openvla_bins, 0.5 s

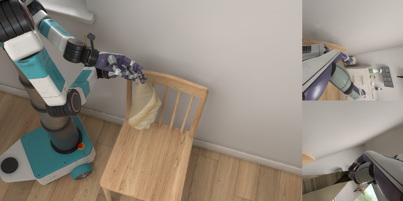R -40 -84 1370, 77 64 5, 54 -61 -57, 0, tips 18 48 121, 23 61 122, 6 50 124, -8 29 64, -17 30 57. L -74 -106 1198, 73 59 -36, -58 24 -78, 90, tips 15 5 122, 24 -99 120, 6 -100 123, -9 -31 78, -18 -32 70. Camera 2142, 3 -48 -88

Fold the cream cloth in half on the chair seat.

128 128 128 128 128 128 0 128 128 128 128 128 128 128 128 128 128 128 128 128 128 128 128 128 128 128 128 128 246 128 128 128 128 128 128 128 128 128 128 128 128 128 128 128
